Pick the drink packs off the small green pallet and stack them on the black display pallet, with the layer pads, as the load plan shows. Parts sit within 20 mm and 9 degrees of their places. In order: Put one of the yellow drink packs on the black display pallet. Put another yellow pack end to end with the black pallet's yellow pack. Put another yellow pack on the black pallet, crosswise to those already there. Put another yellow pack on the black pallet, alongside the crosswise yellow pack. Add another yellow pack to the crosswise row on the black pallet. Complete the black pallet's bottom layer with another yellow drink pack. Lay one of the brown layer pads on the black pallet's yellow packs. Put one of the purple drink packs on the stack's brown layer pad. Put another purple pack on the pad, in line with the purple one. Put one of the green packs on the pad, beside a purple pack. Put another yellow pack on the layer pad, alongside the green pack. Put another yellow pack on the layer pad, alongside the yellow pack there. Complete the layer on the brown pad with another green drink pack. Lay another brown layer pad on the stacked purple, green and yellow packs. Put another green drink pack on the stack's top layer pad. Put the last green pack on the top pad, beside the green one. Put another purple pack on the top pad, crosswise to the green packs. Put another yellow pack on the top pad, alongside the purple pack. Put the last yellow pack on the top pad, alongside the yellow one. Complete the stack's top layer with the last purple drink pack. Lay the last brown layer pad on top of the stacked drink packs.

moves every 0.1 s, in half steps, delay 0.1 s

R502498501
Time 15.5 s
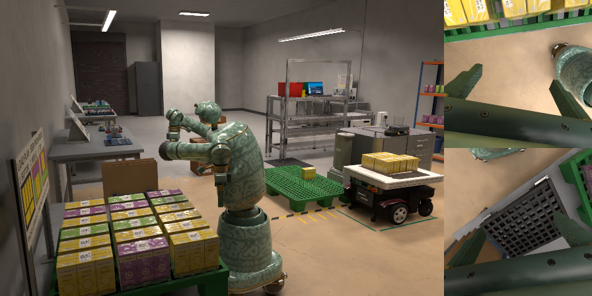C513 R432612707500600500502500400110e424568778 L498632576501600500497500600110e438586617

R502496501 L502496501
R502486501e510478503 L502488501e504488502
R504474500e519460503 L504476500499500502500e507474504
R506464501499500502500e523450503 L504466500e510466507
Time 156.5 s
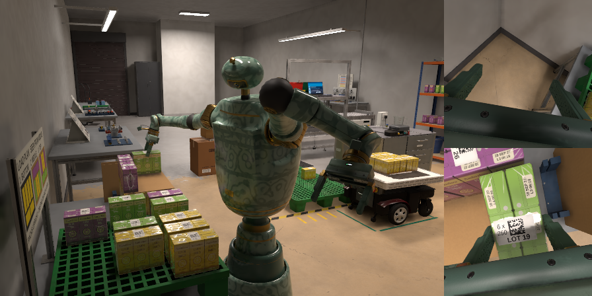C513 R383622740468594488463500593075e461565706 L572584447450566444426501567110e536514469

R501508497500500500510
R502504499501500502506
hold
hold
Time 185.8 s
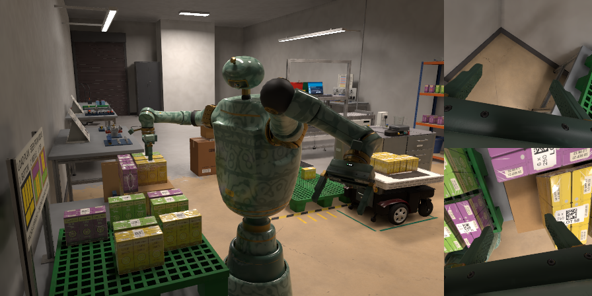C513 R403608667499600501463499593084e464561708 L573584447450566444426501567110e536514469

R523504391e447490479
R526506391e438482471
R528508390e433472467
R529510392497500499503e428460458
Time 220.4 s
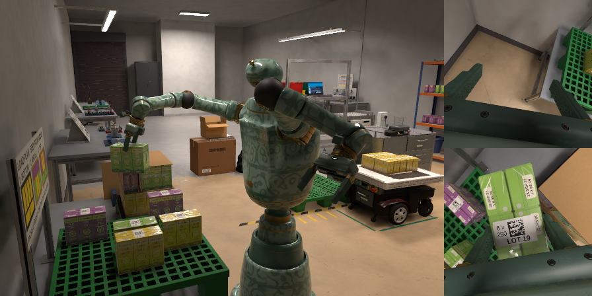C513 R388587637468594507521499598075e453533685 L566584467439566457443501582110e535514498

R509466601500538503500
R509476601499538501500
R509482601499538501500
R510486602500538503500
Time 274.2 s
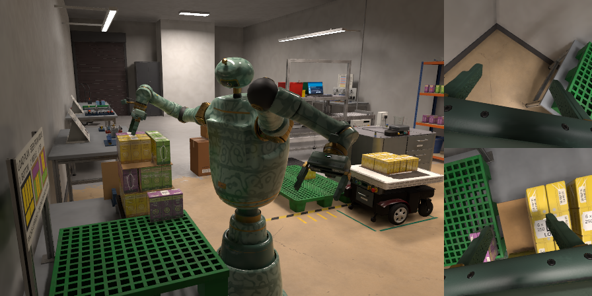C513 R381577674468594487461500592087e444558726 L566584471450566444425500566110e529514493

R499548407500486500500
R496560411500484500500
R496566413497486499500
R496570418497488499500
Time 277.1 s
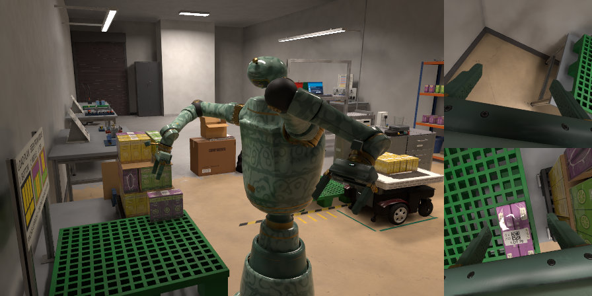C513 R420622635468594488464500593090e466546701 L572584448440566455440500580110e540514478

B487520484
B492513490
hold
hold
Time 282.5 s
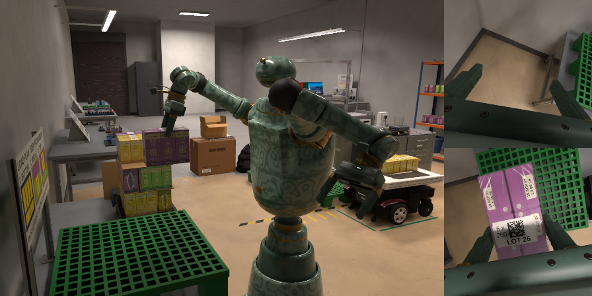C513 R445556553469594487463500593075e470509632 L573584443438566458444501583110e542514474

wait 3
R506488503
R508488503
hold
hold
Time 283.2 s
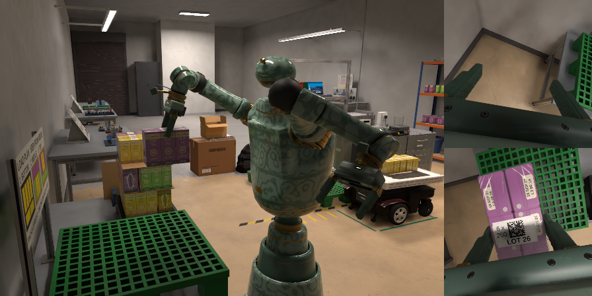C513 R445556554469594488463500593075e470509632 L573584443438566458444501583110e542514474

hold
hold
B500497500
B501490500
B503481500
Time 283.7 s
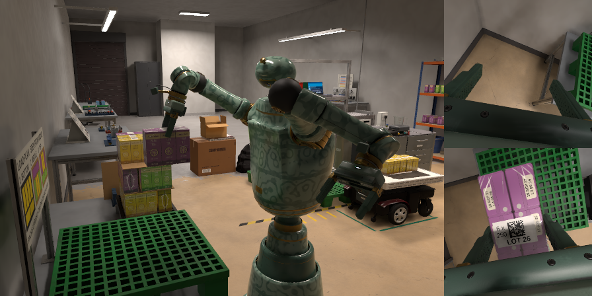C513 R445556554469594488463500593075e470509633 L573584443438566458444500583110e542514474

B504472500
B505465500
B506458500
B507451500
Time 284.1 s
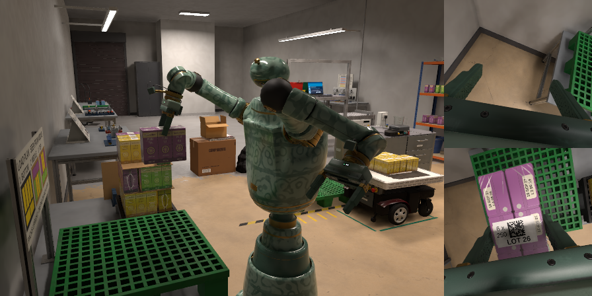C513 R439556564469594488463500593075e464509642 L567584453438566458444500583110e536514484

B508444500
B508440500
B509436500
B509432500
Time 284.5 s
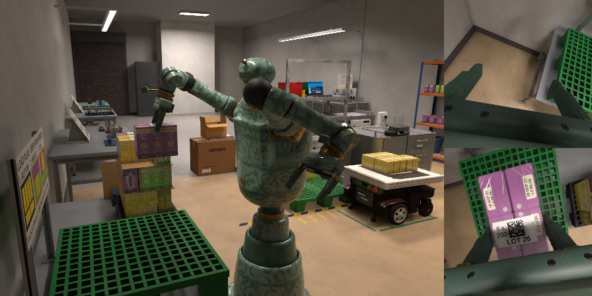C513 R428556584469594488463500593075e453509663 L556584474438566458444500583110e525514504

B510430500
B510430500
B510429500
B509430500
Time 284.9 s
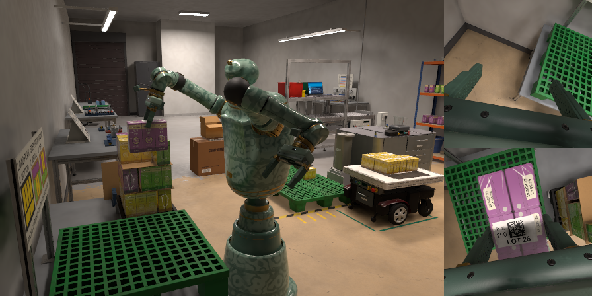C513 R413556610469594487463500593075e438509689 L541584500438566458444501583110e510514530

B509432500
B509435500
B509439500
B508444500
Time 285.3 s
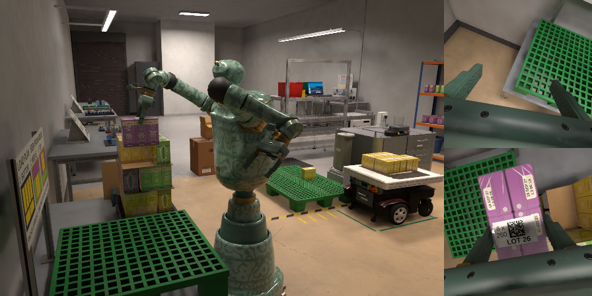C513 R399556636469594487463500593075e424509715 L527584526438566457444501583110e496514556

B507449500
B506456500
B505464500
B504471500
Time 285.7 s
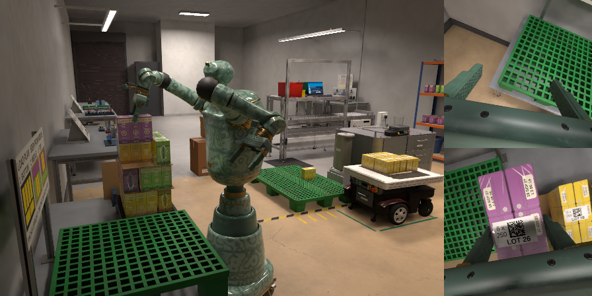C513 R388556656469594487463500593075e413509734 L515584546438566457444501583110e485514576

B503479500
B502487500
hold
hold
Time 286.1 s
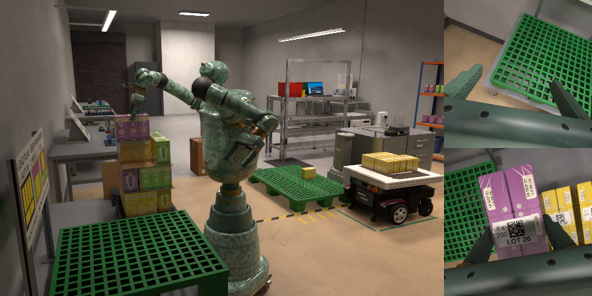C513 R383556664469594487463500593075e408509742 L511584554438566457444501583110e480514584

hold
hold
hold
R506508503
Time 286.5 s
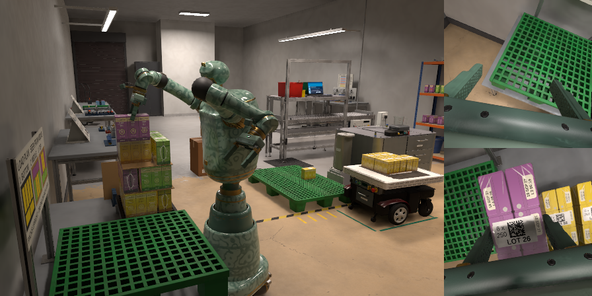C513 R383556664469594488463500593075e408509743 L511584554438566458444500583110e480514584

R510530502
R511556503
R511570506
R512580508
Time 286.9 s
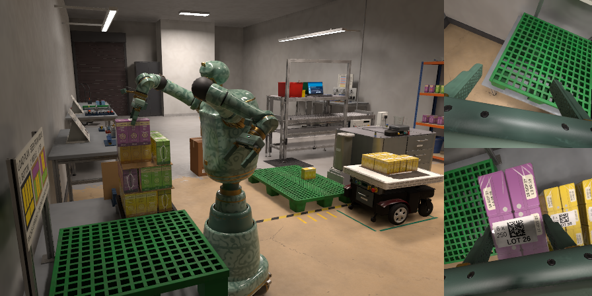C513 R384564664468594487464500593075e406513743 L511584554438566458444500583110e480514584

R515578508
R516562515
R518546522
R515530525
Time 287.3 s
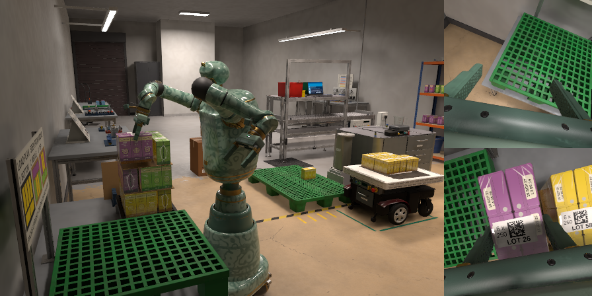C513 R386583665468594487464500593075e402522744 L511584554438566458444500583110e480514584

R512522519
R508514509
R503518503500500500510
R503508500499500501506
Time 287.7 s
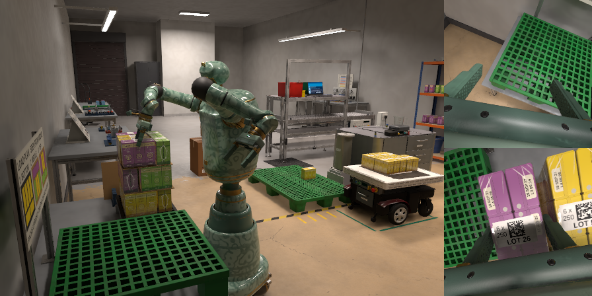C513 R388591669468594488464500593075e400525747 L511584554438566458444501583110e480514584

hold
hold
hold
hold
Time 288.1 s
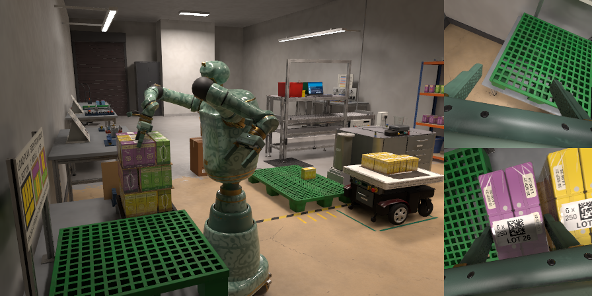C513 R388592669468594487464500593081e400526747 L511584554438566458444500583110e480514584

hold
R501500501
hold
R499500501
R499500501
R499500501
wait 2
R499476501
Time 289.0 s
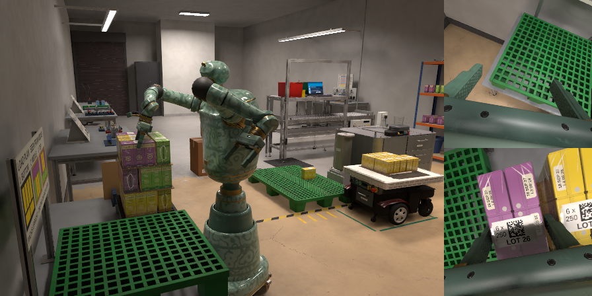C513 R387592669468594487464500593080e400527747 L511584554438566458444500583110e480514584

R498452504
R492432524
R483426549500500500496
R472432573
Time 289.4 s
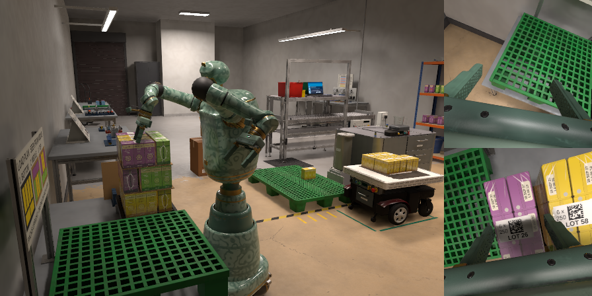C513 R387584671468594487464500593081e401522749 L511584554438566458444500583110e480514584

R467450588501500499493
R466466595
R467476599501500499491
R470484602503500497500
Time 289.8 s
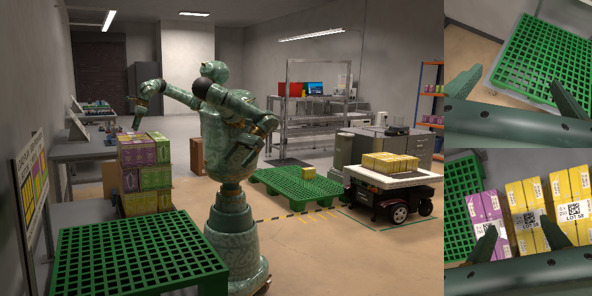C513 R380572688468594487463501593070e403518767 L511584554438566458444500583110e480514584

R472490605504500496490
R474494607504500493500
R474498607504500493492
R475502605504500493500
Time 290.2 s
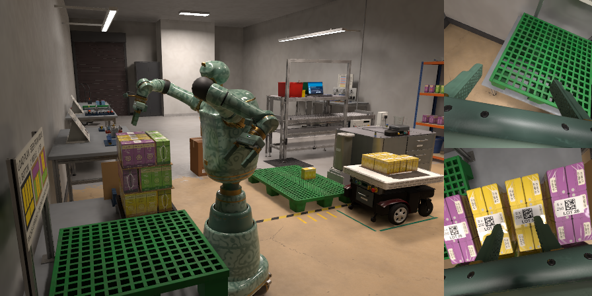C513 R374570710471595488463501593051e408520786 L511584554438566458444500583110e480514584

R475504605505500490494
R476510607506502489500e533514556
R477514604506502489497
R477520604506500489500
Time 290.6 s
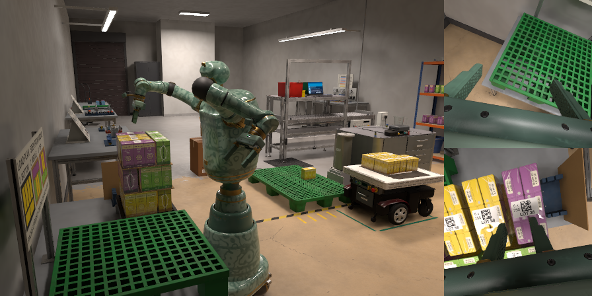C513 R369571733478597490463501593037e415524801 L511584554438566458444500583110e480514584

R475528605508500488500
R475538600508500488500
R476550591506500489500
R482570577506502489500
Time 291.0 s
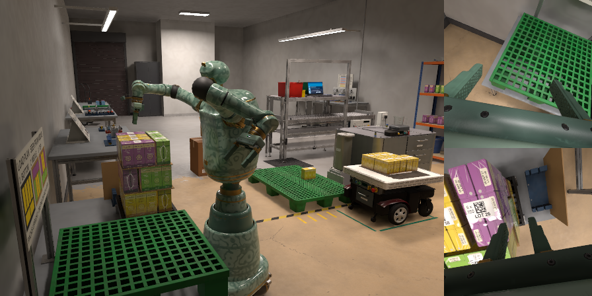C513 R364577754486599494463501593034e421530809 L511584554438566458444500583110e480514584

R489586562506502489500
R494596546506500492500
R497602535504500493500
R502602526504500493500
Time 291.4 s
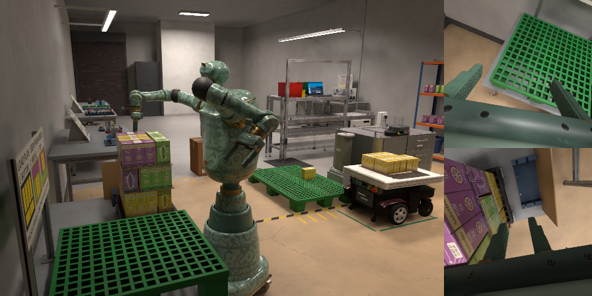C513 R361594768494600497463500593034e422537813 L511584554438566458444500583110e480514584

R506600521503500494500
R505590517502500496500
R505578512500500497500
R504556507501500499500
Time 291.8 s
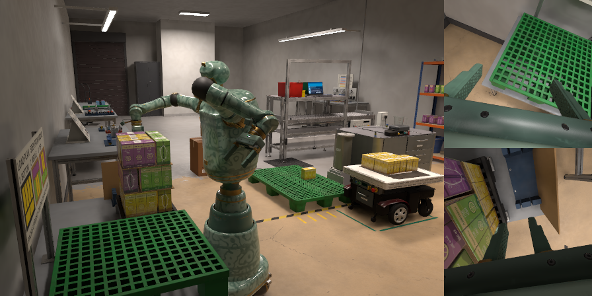C513 R362615773499600500463500593034e420543812 L511584554438566458444500583110e480514584

R504534504
R501516501
hold
hold
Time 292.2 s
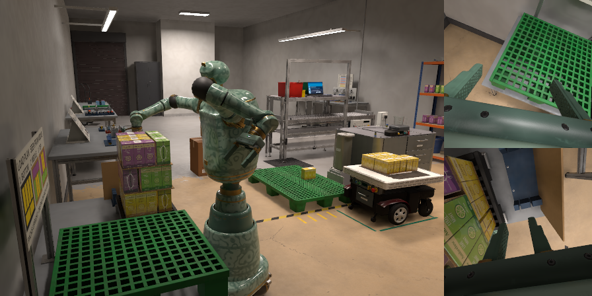C513 R362624774500600501463500593034e419545811 L511584554438566458444500583110e480514584

hold
hold
R488506511
R474514525
R455524539
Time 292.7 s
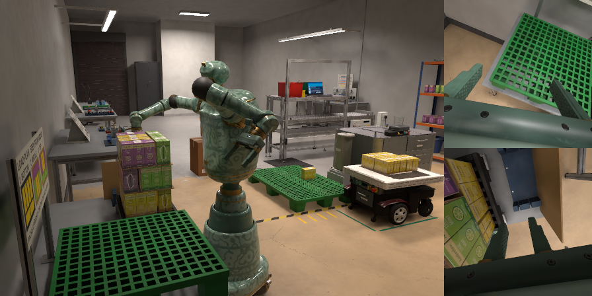C513 R360625775500600500463500593034e418546811 L511584554438566458444500583110e480514584

R442530549
R434532553
R436534554499500501500
R445540546
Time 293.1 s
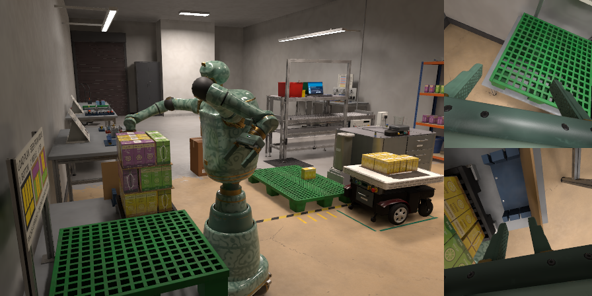C513 R348632786501600500463500593034e413549805 L511584554438566458444500583110e480514584

R459546535
R475548520
R490548510
R499540501
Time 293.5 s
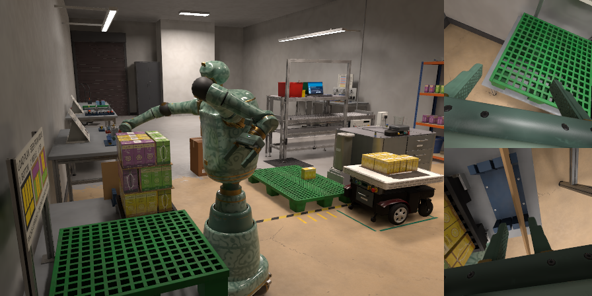C513 R340642792500600499463501593034e407557795 L511584554438566458444500583110e480514584

R500528500
R500514500
R500504500
hold
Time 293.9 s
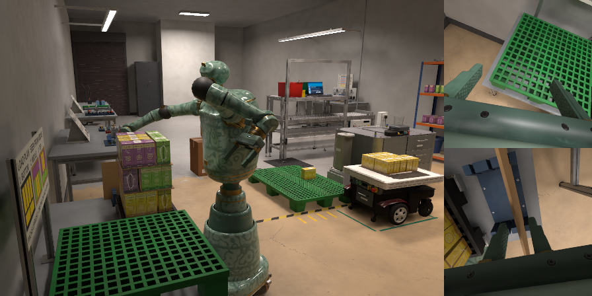C513 R340647792500600500463500593034e406561793 L511584554438566458444500583110e480514584

R500498500500498500466
hold
hold
hold
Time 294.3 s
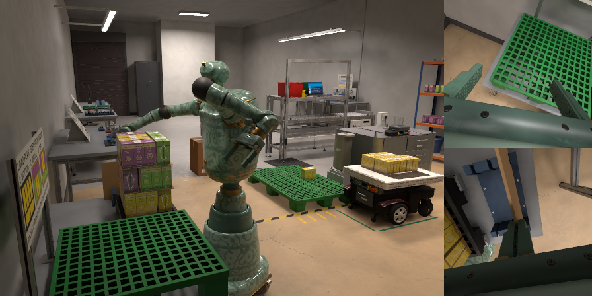C513 R340647792500600500462500593003e406561792 L511584554438566458444500583110e480514584

R501496501
R501478501
R500454500
R501438501
R501428501
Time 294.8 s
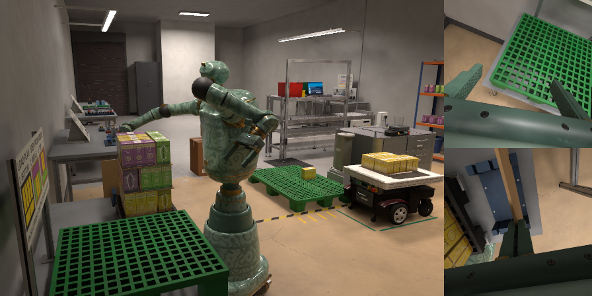C513 R340642792500600500463500593003e407558795 L511584554438566458444501583110e480514584

R500412503
R500400503
R500392503499502501500
R503390503494506503500
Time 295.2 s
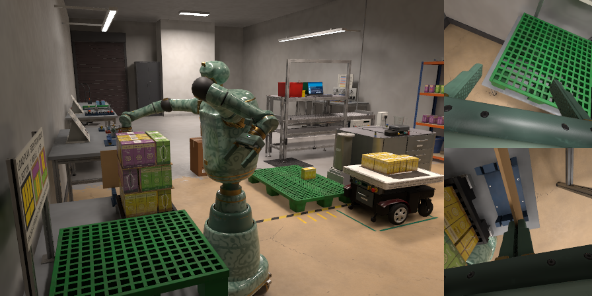C513 R340624793500600500462500593003e409549800 L511584554438566458444501583110e480514584

R503390506486514505500
R503392509478520509500e533464535
R504394510473522512500e540472537
R504400510473522515500e538484538
